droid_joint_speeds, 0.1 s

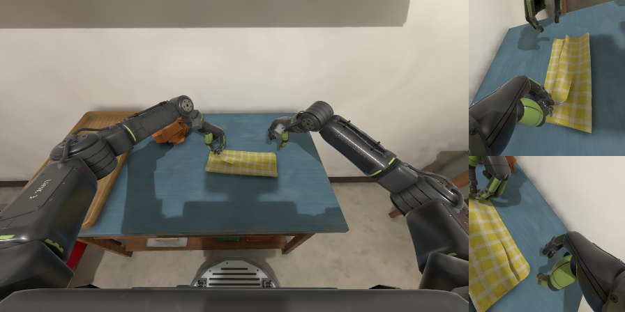R joints 53 39 -54 94 50 -66 20, 567 -167 833, 0 0 -100, 91 41 0, 39, tips 14 20 124, 23 74 125, 6 74 126, -10 40 66, -22 39 59. L joints 72 22 -82 56 104 -64 -32, 555 77 787, -31 0 -95, -45 88 14, 0, tips 16 -42 123, 24 -55 125, 6 -55 124, -10 -43 56, -22 -42 51. Torso joints 369. Base. Head 0 51. Camera 99 -1 1331, 62 0 -78, 0 -100 0

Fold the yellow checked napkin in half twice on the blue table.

[-0.04, 0.00, -0.01, 0.19, -0.09, 0.00, 0.07, 0.59, 0.000, 0.000, 0.000, 0.000, 0.000, 0.000, 0.000, 0.000, 0.000, 0.000, 0.000, 0.000, 0.000, 0.000, 0.000, 0.07, 0.15, -0.08, 0.33, -0.16, 0.12, 0.51, 1.00, 0.000, 0.000, 0.000, 0.000, 0.000, 0.000, 0.000, 0.000, 0.000, 0.000, 0.000, 0.000, 0.000, 0.000, 0.000, 0.000, 0.000, 0.000, 0.00, 0.00, 0.00]
